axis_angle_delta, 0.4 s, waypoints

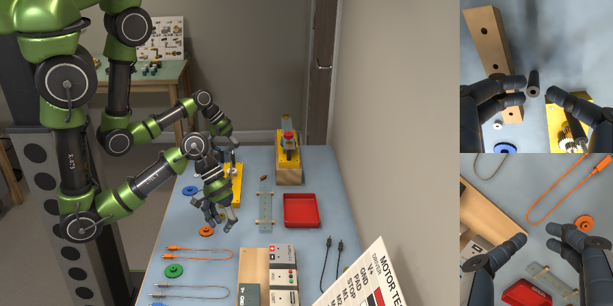R 373 -163 116, 0 -1 -100, -77 64 -1, 24, tips 0 -21 146, 12 20 146, -12 20 146. L 328 342 41, -1 0 -100, 98 -21 -1, 22, tips 0 20 130, 12 -19 131, -12 -19 131. Base. Camera 499 -1005 851, -9 85 -51, 100 7 -5

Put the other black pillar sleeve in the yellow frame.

right position: 0.0 -0.1 0.0; gripper: 2.4; thumb: 0.0 0.0 0.0; index: 0.0 0.0 0.0; middle: 0.0 0.1 0.0
left position: 0.0 0.0 -0.3; rotation: 0.34 -0.76 0.54 0.1; gripper: 1.7; thumb: 0.0 -0.5 0.0; index: 0.0 0.4 0.0; middle: 0.0 0.4 0.0
base: 0.0 0.0 0.0
